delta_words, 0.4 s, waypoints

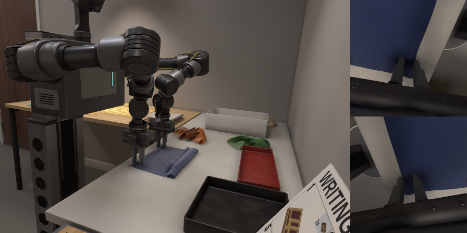R -126 368 837, 0 100 0, 93 0 -38, 19. L -45 368 1022, 0 100 0, -92 0 39, 19. Base. Camera 1161, 1 22 98, 100 -5 0

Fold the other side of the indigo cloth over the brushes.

R right 3 down 1 near 1 tipaway 0 close 6 L right 3 down 3 near 2 tipaway 0 close 7 B500500500
